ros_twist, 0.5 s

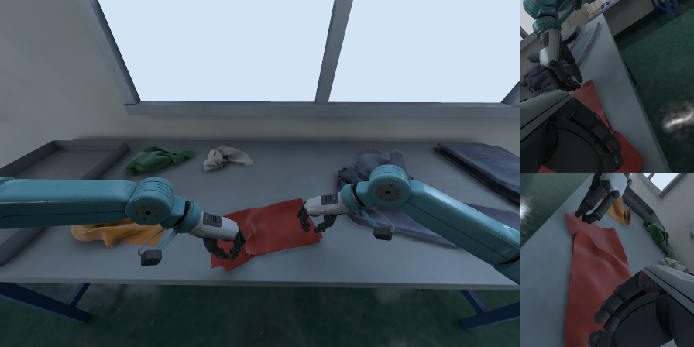R 475 -147 33, 1 4 -100, 34 94 4, 9, tips 15 35 124, 21 59 125, 4 59 125. L 398 79 36, -13 -7 -99, -25 97 -3, 0, tips 16 -41 123, 21 -55 125, 4 -58 124. Base. Head 0 40. Camera 199 0 466, 77 0 -64, 0 -100 0

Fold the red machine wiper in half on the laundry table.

right_twist: {linear: {x: -0.003, y: 0.000, z: -0.032}, angular: {x: 0.00, y: 0.00, z: 0.00}}
right_gripper: {position: 0.010}
right_thumb: {thumb_x: 0.000, thumb_y: 0.000, thumb_z: 0.000}
right_index: {index_x: 0.000, index_y: 0.000, index_z: 0.000}
right_middle: {middle_x: 0.000, middle_y: 0.000, middle_z: 0.000}
left_twist: {linear: {x: 0.002, y: 0.012, z: -0.037}, angular: {x: 0.00, y: 0.00, z: -0.03}}
left_gripper: {position: 0.005}
left_thumb: {thumb_x: -0.004, thumb_y: 0.018, thumb_z: 0.007}
left_index: {index_x: 0.000, index_y: -0.009, index_z: 0.005}
left_middle: {middle_x: 0.000, middle_y: -0.003, middle_z: 0.003}
cmd_vel: {linear: {x: 0.000, y: 0.000}, angular: {z: 0.000}}
head: {pan: 0.00, tilt: 0.00}
